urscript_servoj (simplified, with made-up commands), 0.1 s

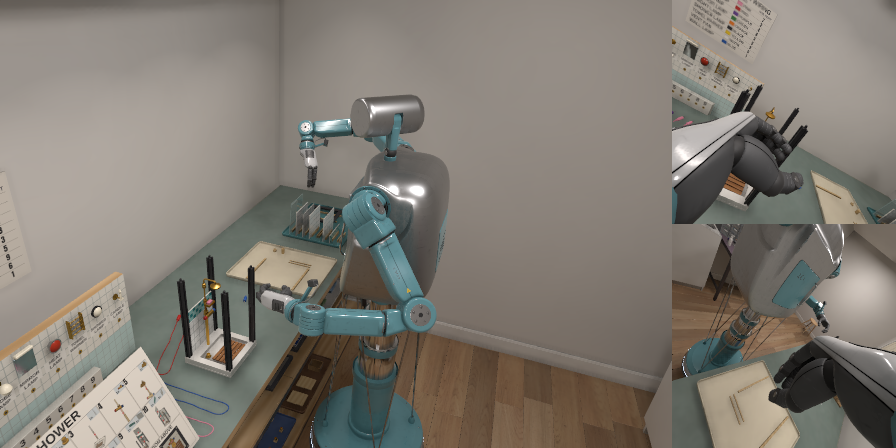R joints 106 60 -111 78 138 -90 -104, 419 -336 346, -2 7 -100, -47 88 7, 10, tips 15 34 125, 21 59 125, 4 60 125. L joints -41 12 43 126 108 -57 5, 268 315 281, 36 -89 -26, -93 -38 0, 31, tips 15 -23 125, 21 -70 125, 4 -70 125. Torso joints 422. Base. Camera -253 1414 1125, 27 -85 -46, -94 -33 6
right: servoj([1.8479, 1.0425, -1.9398, 1.3692, 2.4172, -1.5706, -1.8217])
right: rq_move(229)
right: set_thumb([0.015, 0.034, 0.125])
right: set_index([0.021, 0.059, 0.125])
right: set_middle([0.004, 0.060, 0.125])
left: servoj([-0.7163, 0.2094, 0.7450, 2.1993, 1.8861, -0.9889, 0.0824])
left: rq_move(172)
left: set_thumb([0.015, -0.023, 0.125])
left: set_index([0.021, -0.070, 0.125])
left: set_middle([0.004, -0.070, 0.125])
set_torso([0.422])
set_base([0.000, 0.000, 0.0000])

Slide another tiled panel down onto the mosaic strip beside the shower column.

right: servoj([1.8391, 1.1006, -1.9392, 1.3979, 2.4097, -1.5035, -1.7558])
right: rq_move(226)
right: set_index([0.021, 0.060, 0.125])
left: set_thumb([0.016, -0.023, 0.125])
left: set_middle([0.004, -0.069, 0.125])
